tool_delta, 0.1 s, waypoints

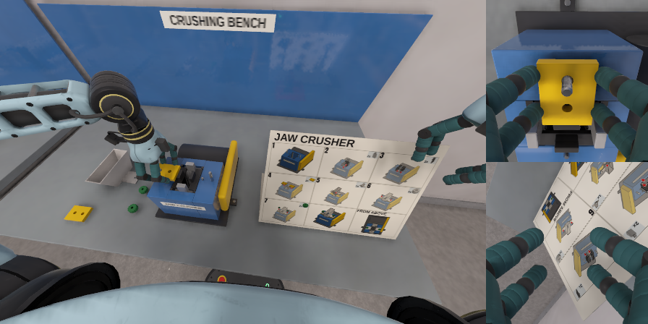R 355 230 174, 1 100 0, -42 0 91, 36, tips 19 -26 131, 19 26 131, -19 26 131, -19 -26 131. L -221 376 258, -1 100 0, 13 0 99, 42, tips 18 29 130, 19 -29 131, -19 -29 130, -19 30 131. Camera 544, 0 80 61, 100 0 0

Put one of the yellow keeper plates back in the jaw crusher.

R500500500500500500501t500500501i500500500m500500500r500501500 L500500508500500500485t500488497i500521494m500522493r500477494
